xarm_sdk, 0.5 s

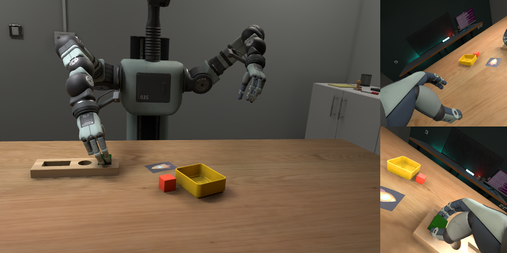R 701 -173 36, 1 31 -95, 100 -1 1, 25, tips 14 19 105, 20 57 105, 5 57 105, -9 36 47. L 542 248 169, 12 -33 -94, -99 -5 -11, 60, tips 13 -3 105, 20 -75 105, 6 -75 106, -8 -34 55. Camera 1483 -137 332, -94 21 -26, 21 98 6
right.set_servo_cartesian([701.4, -173.4, 36.1, 179.3, -18.1, 89.8])
right.set_gripper_position(262)
right.move_thumb(13.6, 19.4, 104.6)
right.move_index(20.2, 57.1, 104.9)
right.move_middle(5.5, 56.6, 104.9)
right.move_ring(-8.8, 36.5, 46.9)
left.set_servo_cartesian([541.6, 247.7, 168.9, -173.6, -19.7, -89.3])
left.set_gripper_position(628)
left.move_thumb(12.9, -3.0, 104.7)
left.move_index(20.2, -75.3, 105.3)
left.move_middle(5.6, -75.0, 105.5)
left.move_ring(-8.4, -33.8, 55.5)

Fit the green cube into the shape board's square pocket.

right.set_servo_cartesian([700.7, -173.5, 31.3, 179.9, -18.0, 89.6])
right.set_gripper_position(283)
right.move_thumb(14.5, 18.7, 104.6)
right.move_index(20.2, 57.8, 104.9)
right.move_middle(5.6, 57.4, 104.7)
left.set_servo_cartesian([542.5, 247.4, 168.5, -173.6, -19.7, -89.2])
left.set_gripper_position(630)
left.move_thumb(12.9, -2.9, 104.7)
left.move_index(20.2, -75.4, 105.3)
left.move_middle(5.6, -75.2, 105.5)
left.move_ring(-8.4, -33.8, 55.6)
